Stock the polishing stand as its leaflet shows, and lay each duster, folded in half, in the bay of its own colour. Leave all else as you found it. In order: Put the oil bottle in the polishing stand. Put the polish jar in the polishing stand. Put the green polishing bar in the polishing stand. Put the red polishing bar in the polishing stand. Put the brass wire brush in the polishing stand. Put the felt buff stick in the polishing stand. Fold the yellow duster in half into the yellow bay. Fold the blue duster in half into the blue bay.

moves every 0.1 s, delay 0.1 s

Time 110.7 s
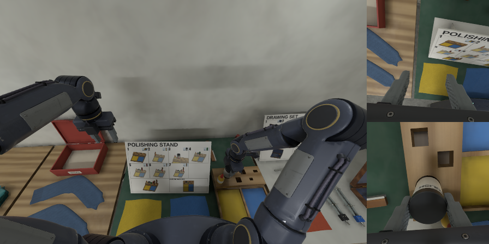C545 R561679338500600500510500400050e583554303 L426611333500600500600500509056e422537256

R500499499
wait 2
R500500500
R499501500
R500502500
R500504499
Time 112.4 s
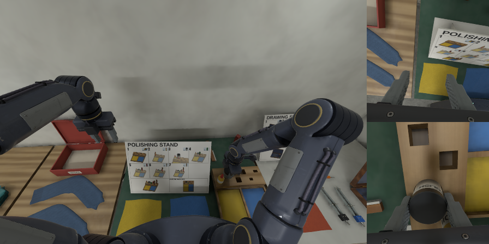C545 R561687338500600500510500400050e582558309 L426611333500600500600500509056e422537256

R500505499
R500505499
R500505499
R500505499
R500505499
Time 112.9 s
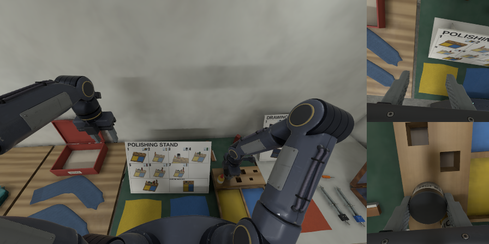C545 R561690338500600500510500400050e581560311 L426611333500600500600500509056e422537256

R500499499
hold
hold
R500498499
hold
hold
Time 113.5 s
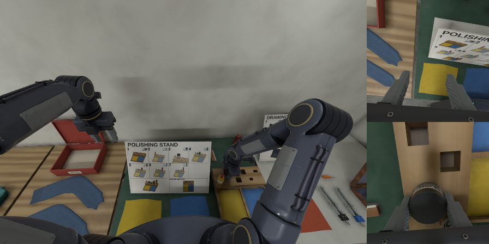C545 R561689338500600500510500400050e581560311 L426611333500600500600500509056e422537256

R500499499500500500514
R500499500500500500513
hold
hold
hold
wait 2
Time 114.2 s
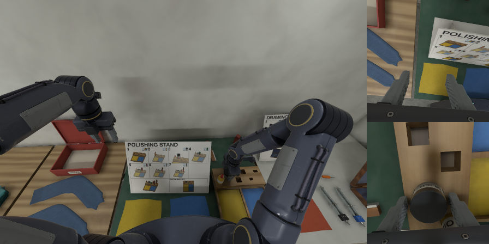C545 R561689339500600500510500400063e581560311 L426611333500600500600500509056e422537256

hold
R500481499
R500463502501501500500
R501457510
R502463520
R500476533
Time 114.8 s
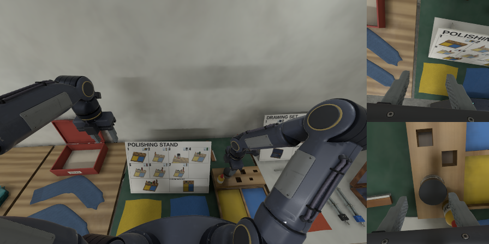C545 R561673344500600501509501400063e583552301 L426611333500600500600500509056e422537256

R497489541
R496495544
R496495543
R495495543
R492496542
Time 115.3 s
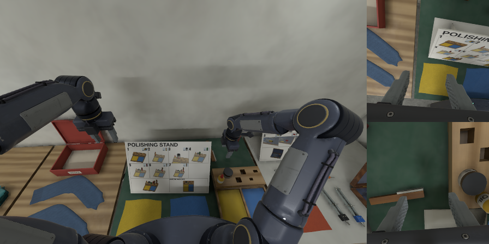C545 R559670364500600501509501400063e582558308 L426611333500600500600500509056e422537256

R479498536
R466500532
R458501529
R458501524
R458499513
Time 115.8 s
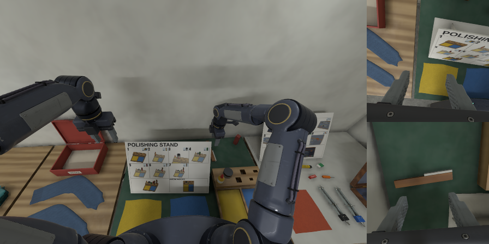C545 R544669382500600501509501400063e574567321 L426611333500600500600500509056e422537256

R461498501
R460499496
R460500495
R459501495
R460500495
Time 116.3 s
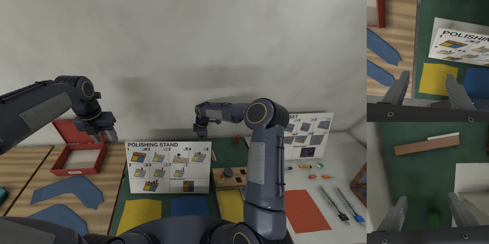C545 R522669383500600501509501400063e561570326 L426611333500600500600500509056e422537256

R459499495
R459499495
R465504495
R472509496
R475511496
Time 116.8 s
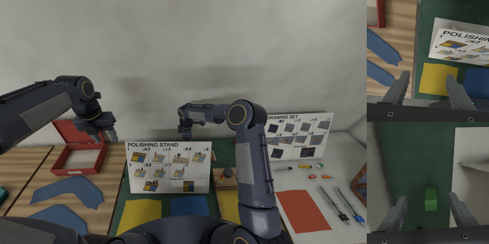C545 R500672380500600501509501400063e546573329 L426611333500600500600500509056e423537256

R477511496
R485507497
hold
hold
hold
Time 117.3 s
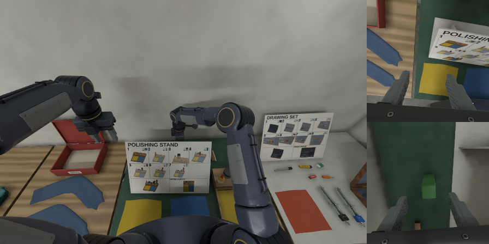C545 R494675379500600501509501400063e541576330 L426611333500600500600500509056e423537256

hold
R499519500499502500496
R499537500499503500500
R500542500
R500532500501501500496
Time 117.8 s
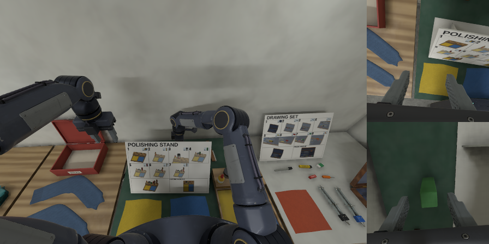C545 R493687379500600500506500400059e538583333 L426611333500600500600500509056e423537256

R500519499
hold
R501499500500500500500
hold
R501499499
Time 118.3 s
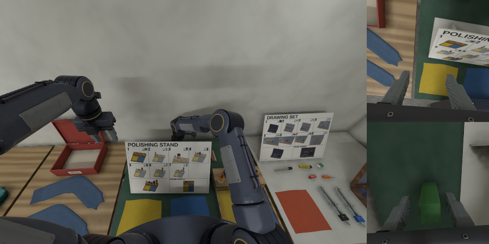C545 R493692380500600500506500400055e537586334 L426611333500600500600500509056e423537256

R501499499500500500494
hold
hold
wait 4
R501499499500500500494
hold
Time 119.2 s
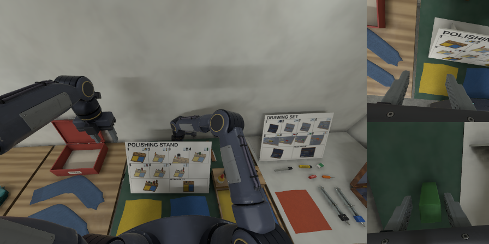C545 R493692379501600500506500400043e537587334 L426611333500600500600500509056e423537256

R501499499500500500494
hold
R500499499500500500494
hold
R500500499500500501494
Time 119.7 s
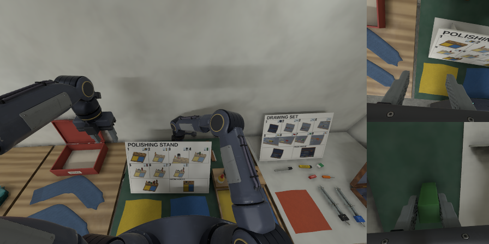C545 R493692379501600500506500400030e537587334 L426611333500600500600500509056e423537256

hold
R501499499500500500494
hold
hold
hold
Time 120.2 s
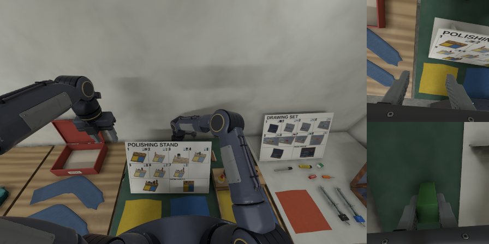C545 R493692379500600500506500400026e537587334 L426611333500600500600500509056e423537256

hold
R505485500501500500500
R510471502
R516469502
R520478501
R523481502500499500500
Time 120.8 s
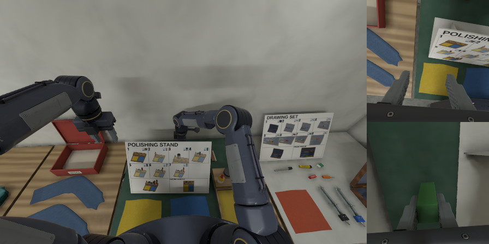C545 R499681381500600501506501400026e543579332 L426611333500600500600500509056e422537256

R525482503
R532486503500499500500
R538492502
R542495502
R541496502
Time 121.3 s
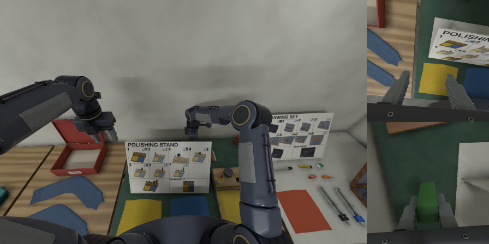C545 R515676382500600501507501400026e552574330 L426611333500600500600500509056e422537256

R540495502
R540495501
R541495501e527499494
R541495500e527499493
R539497493e523495490
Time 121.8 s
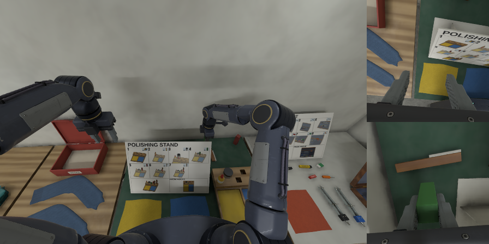C545 R538673384500600501507501400026e569572326 L426611333500600500600500509056e422537256

R535498486
R534499483
R534499483
R534500482
R533500480
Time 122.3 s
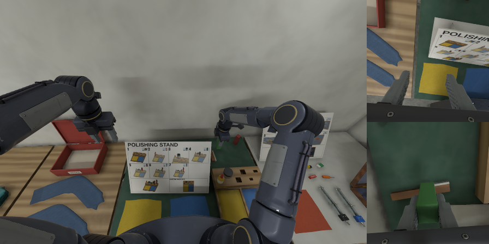C545 R557673377500600501507501400026e579567318 L426611333500600500600500509056e422537256

R529499472
R522498464
R521498460
R523499459
R522499459
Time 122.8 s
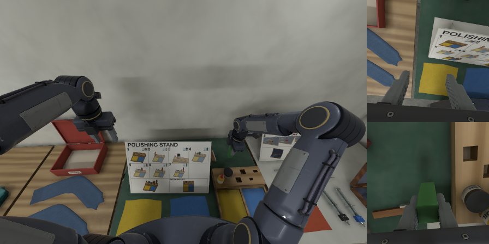C545 R570673361500600501507501400026e586560309 L426611333500600500600500509056e422537256

R519499460
R512500460
R504502460
R500503460
R499503464
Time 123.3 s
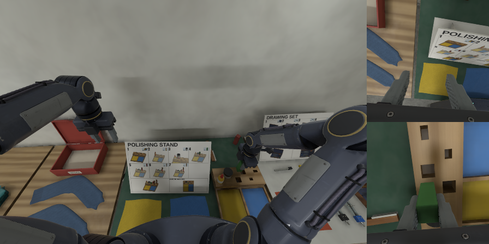C545 R576674340500600501507501400026e589553296 L426611333500600500600500509056e422537256

R498506473
R497509484
R497507494
hold
hold
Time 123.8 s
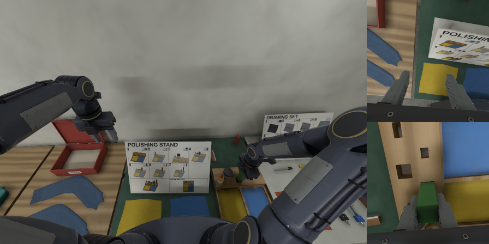C545 R576678331500600501507501400026e589551294 L426611333500600500600500509056e422537256

hold
R499502499
R498504499
R498503499
R499500499
hold
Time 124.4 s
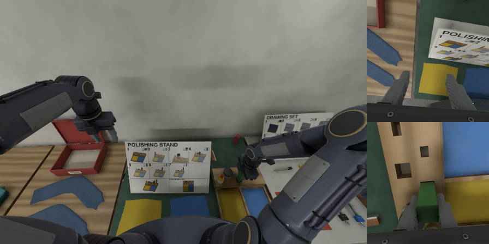C545 R575679331500600501507501400026e589552295 L426611333500600500600500509056e422537256

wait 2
R500500499
R500502499
R500503499
R501504500
R500505499
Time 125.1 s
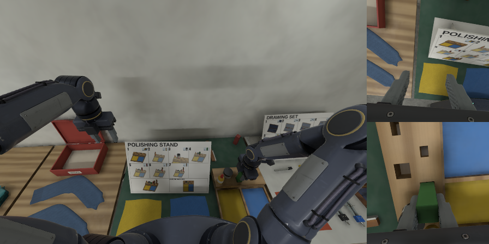C545 R575680331500600501507501400026e589553296 L426611333500600500600500509056e422537256

R500505499
R500505499
R500504500
R500504499
R500505499
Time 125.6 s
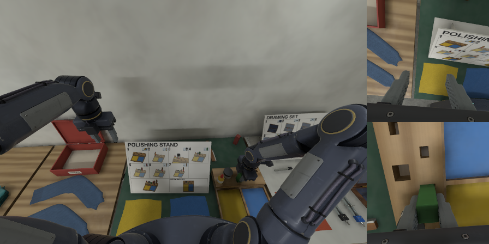C545 R575683331500600501507501400026e589554298 L426611333500600500600500509056e422537256

R500505500
R500505500
R500504500
R500505500
R500505499
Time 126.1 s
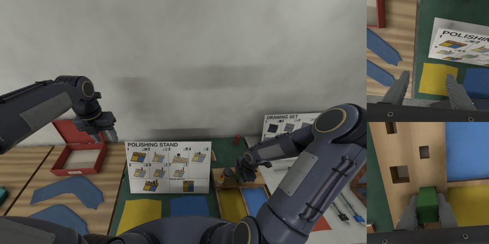C545 R575687331500600500507500400026e589556302 L426611333500600500600500509056e422537256

R500505499
R500505499
R500505499
R500505500
R500499499
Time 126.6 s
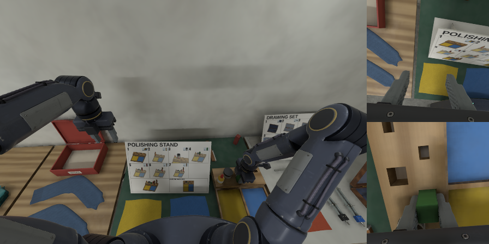C545 R575689331500600501507500400026e588558304 L426611333500600500600500509056e422537256

hold
R500499499
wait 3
R500499499500500500527
hold
hold
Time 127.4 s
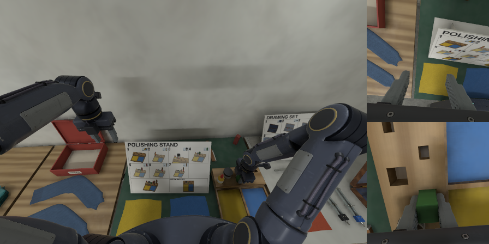C545 R575689331500600501507501400026e588558304 L426611333500600500600500509056e422537256

hold
hold
R500499500
hold
R500499499
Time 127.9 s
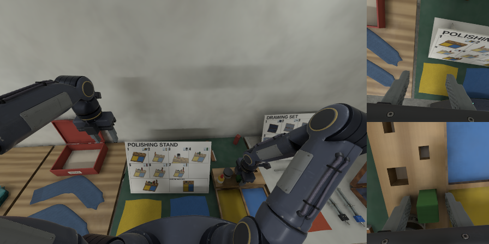C545 R575689331500600501507501400053e589558304 L426611333500600500600500509056e422537256

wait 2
R500497499
R499483499
R499468502500501501500
R503464514500505503500
R508470528500510505500
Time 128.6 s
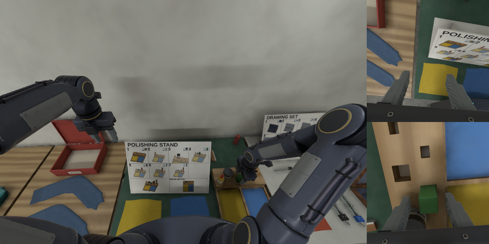C545 R575682331500600501507501400053e589554298 L426611333500600500600500509056e422537256

R511482536501513506500
R511492537502515506500
R510498534502515506500
R510499534502514506500
R509499534502514505500
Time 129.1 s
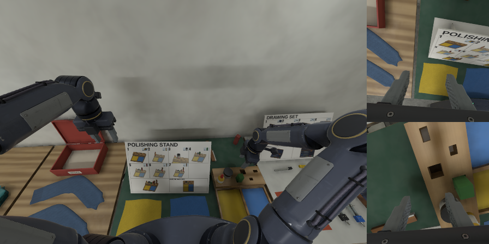C545 R580673349490599504483502402053e594556296 L426611333500600500600500509056e422537256

R509499534503515505500
R509498535503515505500
R511498534502514505500
R512498533502514505500
R511498533503514505500
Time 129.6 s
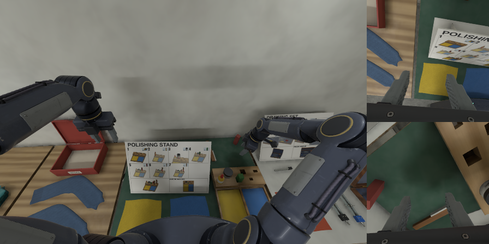C545 R585673368482598511457502410053e597564303 L426611333500600500600500509056e422537256

R510498534503514505500
R509499533502514505500
R509504534502512503500
R509508533501509501500
R508509531501508500500
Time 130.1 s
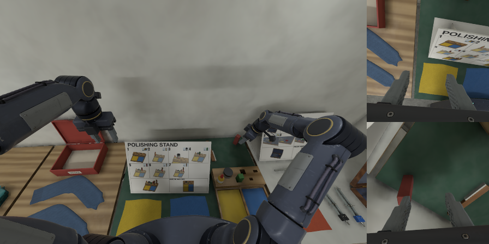C545 R590673387477596519436500423053e598573311 L426611333500600500600500509056e422537256

R507508529501507499500
R504504517500504499500
R501501505500502500500
hold
hold
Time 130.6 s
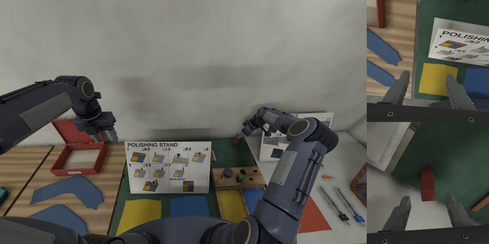C545 R593677399479596521429500430053e596582318 L426611333500600500600500509056e422537256

hold
hold
R495516504
R491533508
R491535508500499499500
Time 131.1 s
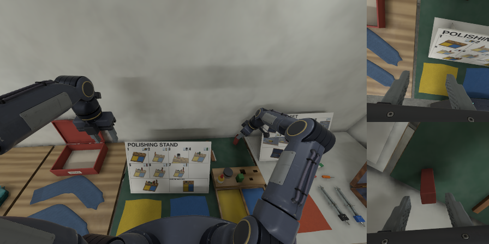C545 R591682400479595521429500430053e596584320 L426611333500600500600500509056e422537256

R494525505
R497513502
hold
hold
R499499499
hold
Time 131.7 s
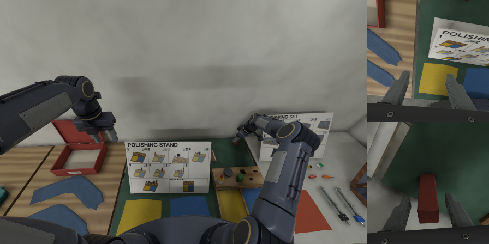C545 R589691402480596521429501429053e594592324 L426611333500600500600500509056e422537256

hold
hold
R499499499
hold
hold
hold
R499499499500500500494
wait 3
R500499499500500500494
hold
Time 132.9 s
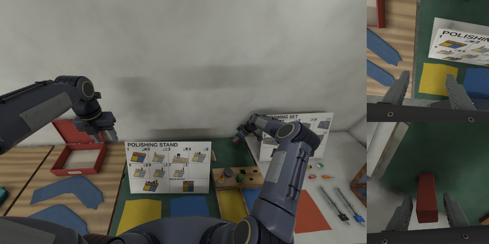C545 R589691402480596521429501429047e594592324 L426611333500600500600500509056e422537256

R500499499500500500494
hold
R500499499501500500494
hold
R500498499500500500494
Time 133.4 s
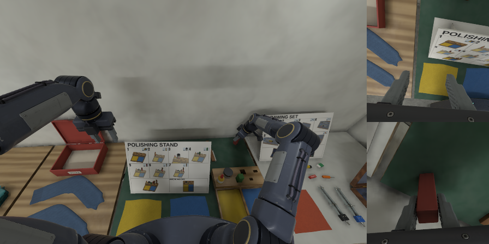C545 R589691402480596521429501429029e594592324 L426611333500600500600500509056e422537256

hold
R499499499500500500494
hold
hold
hold
R499482495500501500500
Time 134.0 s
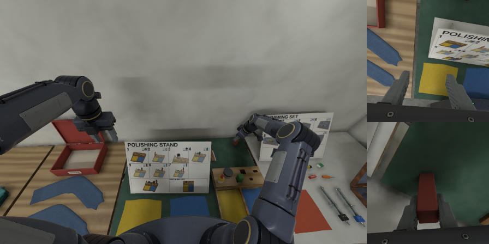C545 R589691402480596521429501429026e594592324 L426611333500600500600500509056e422537256

R497466491500500501500
R495464485500496501500
R493475479499491500500
R493479476500489500500
R492481475500488500500
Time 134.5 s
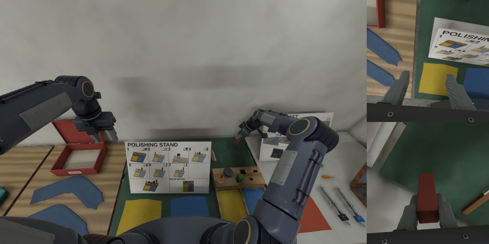C545 R587678395478596519435500424026e595581319 L426611333500600500600500509056e422537256

R493487474500487500500
R494494473499485500500
R496498472500485500500
R497499471500485500500
R497499471500484500500
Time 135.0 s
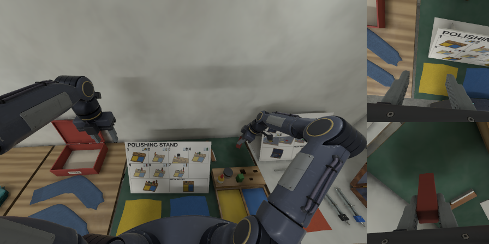C545 R584674381474596513456501410026e599573310 L426611333500600500600500509056e422537256

R497498472500484500500
R496498472500485500500
R496498472499485500500
R497499472499484500500
R497498472500484501500
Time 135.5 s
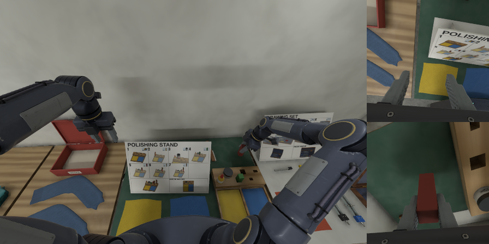C545 R583674367471596505484500401026e602569303 L426611333500600500600500509056e422537256

R496498471500485501500
R497499468500486500500
R498501460500491500500
R499503454
R500506466
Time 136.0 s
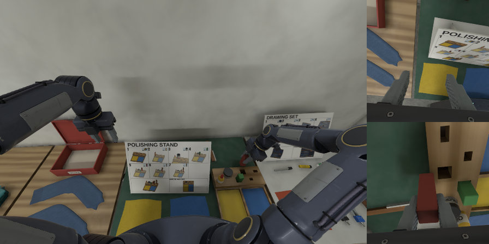C545 R582674346470595499507501400026e604562292 L426611333500600500600500509056e422537256

R500508484
R500506495
hold
hold
hold
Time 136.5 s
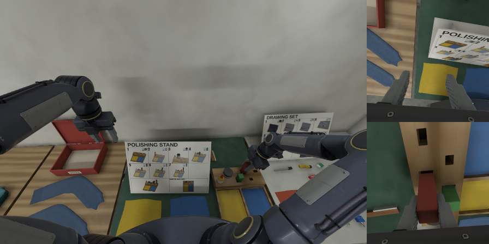C545 R582677342470595498507500400026e605562291 L426611333500600500600500509056e422537256

R499501500
R499504500
hold
hold
R500499499
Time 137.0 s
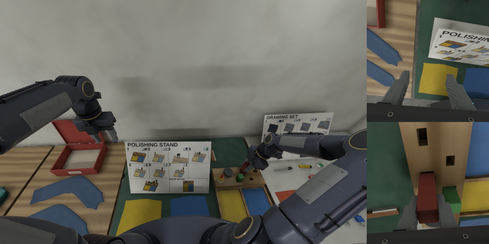C545 R582678342470595498507500400026e605563292 L426611333500600500600500509056e422537256

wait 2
R499500498
R499501498
R499502498
R499504499
R499505499
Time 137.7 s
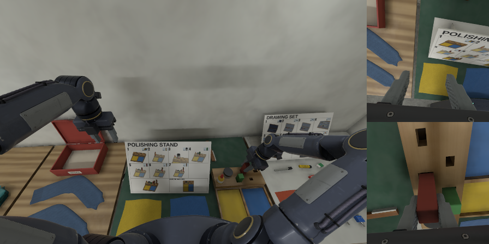C545 R582679342470595498507500400026e606564292 L426611333500600500600500509056e422537256

R500505499
R500504499
R500504499
R500504499
R500505499
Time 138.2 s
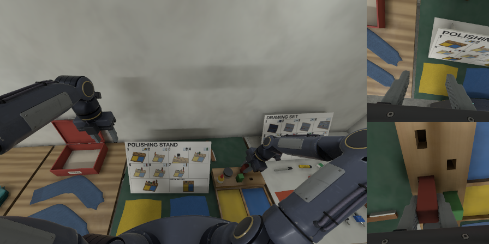C545 R582683342470595498507500400026e607566294 L426611333500600500600500509056e422537256

R499505499
R499505499
R500505499
R500505499
R500505499
